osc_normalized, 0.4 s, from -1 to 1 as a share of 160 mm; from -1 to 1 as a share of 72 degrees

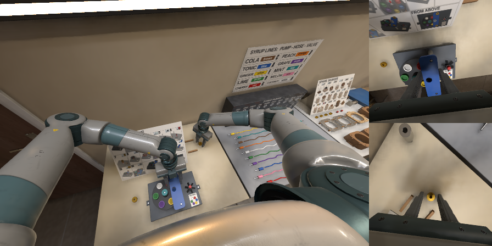R 553 -270 18, 0 0 -100, -87 -49 0, 46. L 310 -23 136, -23 0 -97, -1 -100 0, 54. Base. Camera 131 -24 811, 62 -18 -76, -28 -96 0

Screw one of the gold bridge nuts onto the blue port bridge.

[0.000, -0.004, -0.001, 0.001, 0.002, 0.000, 0.71, 0.000, 0.000, 0.000, 0.000, 0.000, 0.000, 0.32, 0.000, 0.000, 0.000]
